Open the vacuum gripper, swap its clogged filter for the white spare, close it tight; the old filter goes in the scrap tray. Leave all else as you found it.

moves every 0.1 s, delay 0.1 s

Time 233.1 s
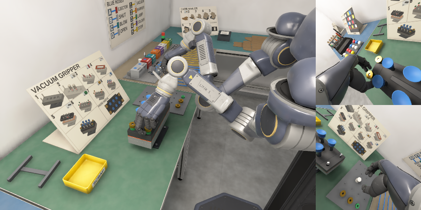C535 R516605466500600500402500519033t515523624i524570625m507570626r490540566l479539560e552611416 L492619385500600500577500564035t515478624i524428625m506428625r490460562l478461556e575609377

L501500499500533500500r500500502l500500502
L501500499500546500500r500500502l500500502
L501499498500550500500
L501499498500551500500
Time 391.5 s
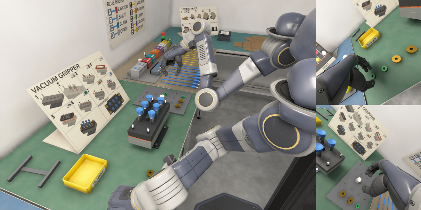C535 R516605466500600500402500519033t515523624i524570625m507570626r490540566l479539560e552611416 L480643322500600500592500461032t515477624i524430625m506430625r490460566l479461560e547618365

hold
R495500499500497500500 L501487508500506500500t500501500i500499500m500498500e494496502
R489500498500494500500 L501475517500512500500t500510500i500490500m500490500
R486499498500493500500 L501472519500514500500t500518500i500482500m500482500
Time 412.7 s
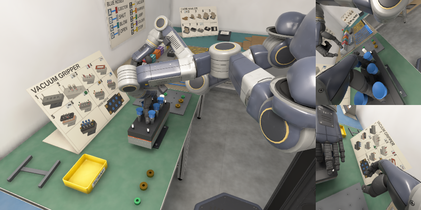C535 R481605462500600500407500463033t515523624i524570625m507570626r490540566l479539560e542596424 L492622413505600502469504405096t530520617i521410625m505347602r482355598l462377585e552559395

L498499500500505500500
L499500499500505500500
L499500499500503500500t498500500
hold
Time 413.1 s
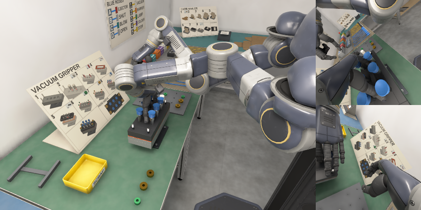C535 R481605462500600500407500463033t515523624i524570625m507570626r490540566l479539560e542596424 L492622413504600502462503408096t532519617i521410625m505347602r482355598l462377585e550559394

L499500499500501500500t498501500
hold
hold
L500499499501499501500r500499498
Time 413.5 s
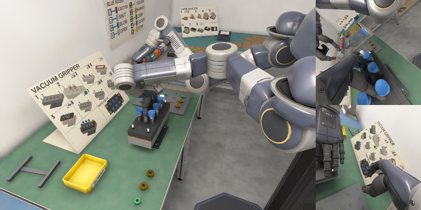C535 R481605462500600500407500463033t515523624i524570625m507570626r490540566l479539560e542596424 L492622414504600501461503408096t532519618i521410625m505347602r482355598l462377585e549560394

L500499500502499502500
L500499500r500500499
Lr500501501
L501499499500500500500t498500500
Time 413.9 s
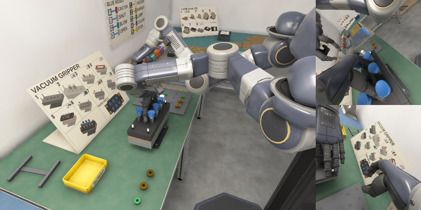C535 R481605462500600500407500463033t515523624i524570625m507570626r490540566l479539560e542596424 L492622414502600503462504408096t530520618i521410625m505347602r482355597l462377585e550560394

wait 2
Lt502506498i500505500
Lt502501501
Lt503500501
Lt503498501
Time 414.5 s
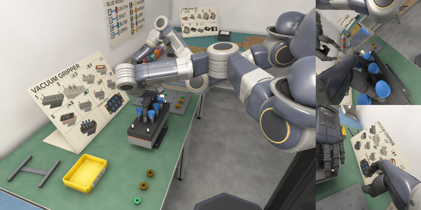C535 R481605462500600500407500463033t515523624i524570625m507570626r490540566l479539560e542596424 L492622414502600503462504408096t531522618i521414625m505347602r482355597l462377585e550560394

Lt499499500
Lt497499500
hold
Lt498500501
Lt500500501
hold
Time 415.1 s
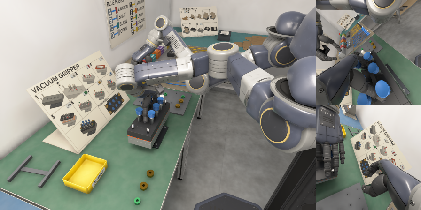C535 R481605462500600500407500463033t515523624i524570625m507570626r490540566l479539560e542596424 L492622414502600503461504408096t530520619i521414625m505347602r482355597l462377585e550560394

Lt500501500
Lt499500499
Lt493500500
Lt491493503
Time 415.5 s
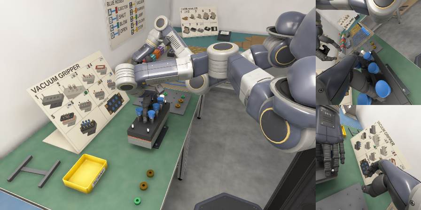C535 R481605462500600500407500463033t515523624i524570625m507570626r490540566l479539560e542596424 L492622414502600503461504408096t529520619i521414625m505347602r482355597l462377585e550560394

Lt490495503
Lt489495502
Lt492498501
Lt492498500
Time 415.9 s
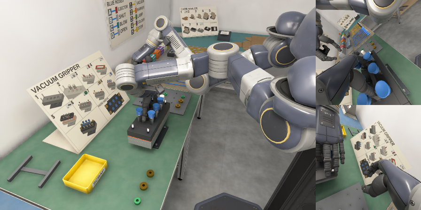C535 R481605462500600500407500463033t515523624i524570625m507570626r490540566l479539560e542596424 L492622414502600503462504408096t519514622i521414625m505347602r482355597l462377585e550560394

Lt494499500
Lt496499500
Lt499500500
Lt502501500
Lt504501500
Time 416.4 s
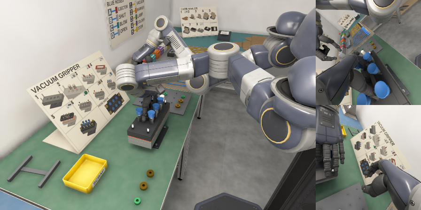C535 R481605462500600500407500463033t515523624i524570625m507570626r490540566l479539560e542596424 L492622414502600503462504408096t517512623i521414625m505347602r482355597l462377585e551560394

Lt505501500
Lt503499500
L501499499t497498500
Lt494498500
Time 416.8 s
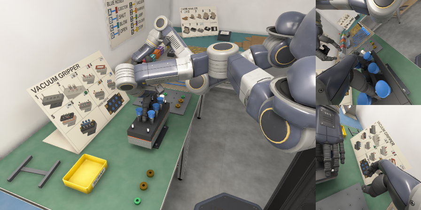C535 R481605462500600500407500463033t515523624i524570625m507570626r490540566l479539560e542596424 L491622414502600503462504408096t522513623i521414625m505347602r482355597l462377585e550560394

Lt494498501
Lt497498501
Lt501498501
Lt502498501
Lt502497501
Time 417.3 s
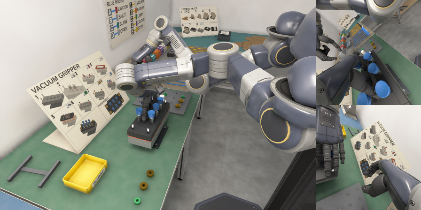C535 R481605462500600500407500463033t515523624i524570625m507570626r490540566l479539560e542596424 L492622414502600503462504408096t518510623i521414625m505347602r482355597l462377585e550559394

Lt499497501
Lt507505498
Lt506509496
Lt505511495
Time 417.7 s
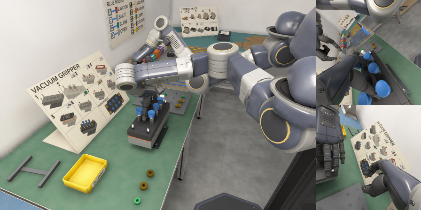C535 R481605462500600500407500463033t515523624i524570625m507570626r490540566l479539560e542596424 L491622414502600503461504408096t522512623i521414625m505347602r482355597l462377585e550559394

Lt499503499
Lt502498501
Lt503496502
hold
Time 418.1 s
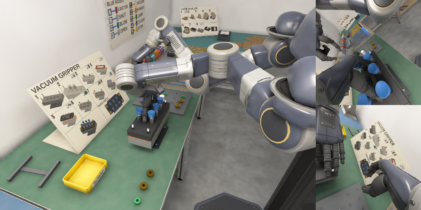C535 R481605462500600500407500463033t515523624i524570625m507570626r490540566l479539560e542596424 L492622414502600503462504408096t526517621i521414625m505347602r482355597l462377585e550559394

Lt498498501
Lt496499500
Lt496499500
hold
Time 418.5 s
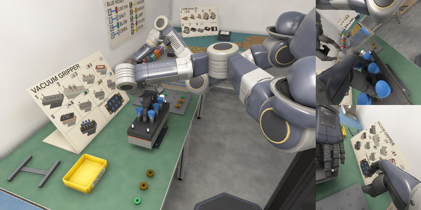C535 R481605462500600500407500463033t515523624i524570625m507570626r490540566l479539560e542596424 L492622414502600503461504408096t525514622i521414625m505347602r482355597l462377585e550560394

hold
L501500499500498500500
L502500498500495500500
L502499497499495499500
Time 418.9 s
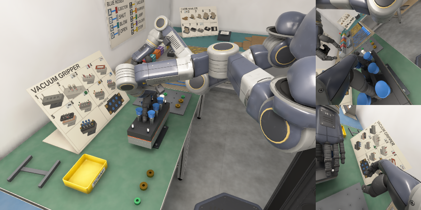C535 R481605462500600500407500463033t515523624i524570625m507570626r490540566l479539560e542596424 L492622414502600503464504407096t523514622i521414625m505347602r482355597l462377585e551559394

L502499498499495499500
L502500498500495499500
L502500498500495499500
L501499498
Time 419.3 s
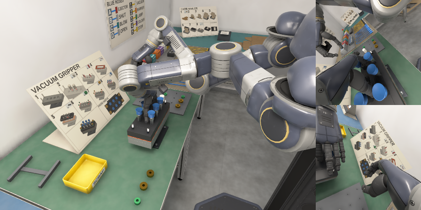C535 R481605462500600500407500463033t515523624i524570625m507570626r490540566l479539560e542596424 L492622413504600502471503404096t523514622i521414625m505347602r482355597l462377585e552559395

hold
hold
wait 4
L500500499500502500500
L499500499501503501500
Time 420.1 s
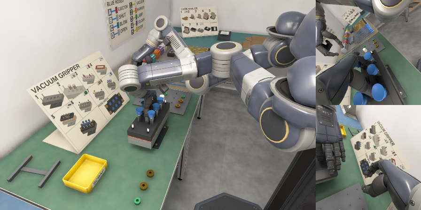C535 R481605462500600500407500463033t515523624i524570625m507570626r490540566l479539560e542596424 L492622413504600502473503404096t523514622i521414625m505347602r482355597l462377585e553559395

Re499499501 L499500499501504501500e495498499
L500500499500504501500
L500499499
hold
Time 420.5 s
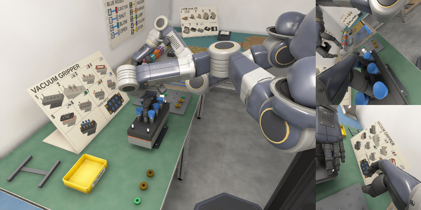C535 R481605462500600500407500463033t515523624i524570625m507570626r490540566l479539560e542596424 L492622413503600502467503406096t523514622i521414625m505347602r482355597l462377585e551559395

hold
Lt497500500
Lt495497502i499501501
Lt495482505i499502501
Lt493482504i500501500
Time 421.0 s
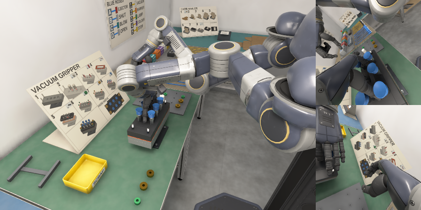C535 R481605462500600500407500463033t515523624i524570625m507570626r490540566l479539560e542596424 L492622413503600502467503406096t519511623i521414626m505347602r482355597l462377585e551559395

Lt488480503
Lt488480502i501501499
Li501504500
Lt493483502i501508500
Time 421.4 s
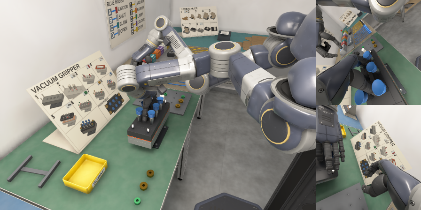C535 R481605461500600501407500463033t515523624i524570625m507570626r490540566l479539560e542596424 L492622412503600502468503405096t514503625i521410625m505347602r482355597l462377585e551559395

Lt497485502i501508500
Lt501485503
hold
hold
hold
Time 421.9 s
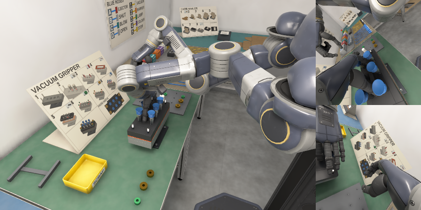C535 R481605461500600500407500463033t515523624i524570625m507570626r490540566l479539560e542596424 L491622412503600502468502405096t515503625i522411625m505347602r482355597l462377585e551559395

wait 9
Lt503506499i499505501
Lt504506499i498505501
Lt505505499i497506501
Lt505502500i498507500
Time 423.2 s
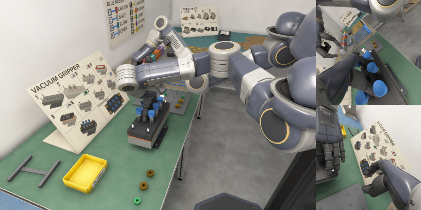C535 R481605462500600500407500463033t515523624i524570625m507570626r490540566l479539560e542596424 L492622413503600502467503406096t517508624i521413626m505347602r482355597l462377585e551559395

Lt502500500i499505499
Li501502499
Li502500499
hold
hold
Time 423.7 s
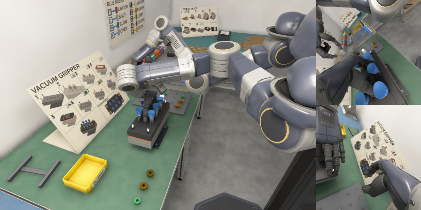C535 R481605462500600500407500463033t515523624i524570625m507570626r490540566l479539560e542596424 L492622413503600502467503406096t521511624i521415625m505347602r482355597l462377585e551559395

Li500501501
Li500503501
hold
Li500503501
L501500498500499500500t501500500
L501499498500498500500
L501499498500497499500i500501499
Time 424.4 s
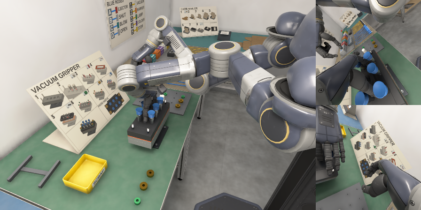C535 R481605462500600500407500463033t515523624i524570625m507570626r490540566l479539560e542596424 L492622413503600502468503405096t521510624i521415626m505347602r482355597l462377585e552559395

L501500498500497499500i500498499
Li500497499
L501499499i500499499
Li500501500
Li500502500
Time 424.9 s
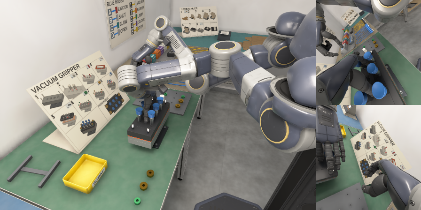C535 R481605462500600500407500463033t515523624i524570625m507570626r490540566l479539560e542596424 L492622413504600502471503404096t522510624i521413625m505347602r482355597l462377585e552559395

Lt495497500
Lt491497500
Lt490484502
Lt494480504i500502501
Lt500482504i500503501
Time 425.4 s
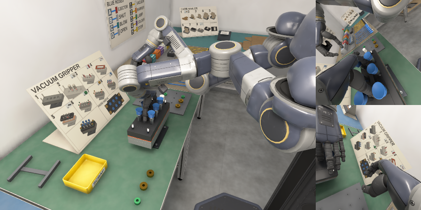C535 R481605462500600500407500463033t515523624i524570625m507570626r490540566l479539560e542596424 L492622413504600502471503404096t514508624i521414625m505347602r482355597l462377585e552559395

Lt503485503
Lt508487503i500508501
Li499509500
hold
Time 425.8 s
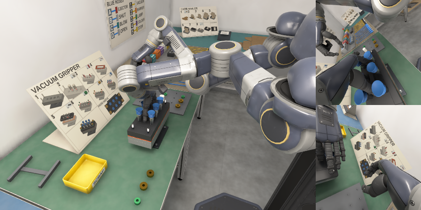C535 R481605461500600500407500463033t515523624i524570625m507570626r490540566l479539560e542596424 L492622412504600502471503404096t515504625i522411626m505347602r482355597l462377585e552558395

Lt502486502i498508500
hold
hold
hold
